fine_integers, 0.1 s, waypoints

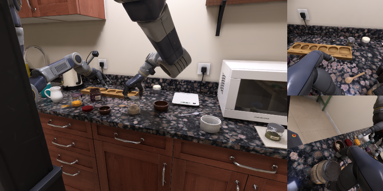R 493 -24 92, 4 2 -100, -49 87 0, 52, tips 16 10 124, 24 78 125, 6 76 124, -10 43 56, -22 42 51. L 497 142 154, 25 -53 -81, -91 -41 -1, 92, tips 16 8 124, 23 -97 127, 6 -101 126, -10 -41 66, -21 -39 60. Base. Camera -262 -352 409, 88 31 -35, 33 -94 -1
49327,-2420,9213,-7851,29958,110,5177,1555,992,12428,2410,7773,12506,639,7565,12395,-1001,4333,5573,-2179,4152,5131,49683,14175,15415,22758,-14708,7492,9172,1552,801,12430,2332,-9662,12699,635,-10079,12555,-973,-4060,6598,-2095,-3913,5975,0,0,0

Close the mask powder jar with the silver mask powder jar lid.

49407,-2580,9959,-7840,29956,-165,3767,1914,4839,11524,2112,5862,12188,617,5995,12028,-1014,4363,5547,-2113,4062,5213,49780,14118,15409,22766,-14706,7477,9212,1557,810,12451,2414,-10071,12575,629,-10010,12552,-982,-4071,6549,-2064,-3916,5975,-90,68,11
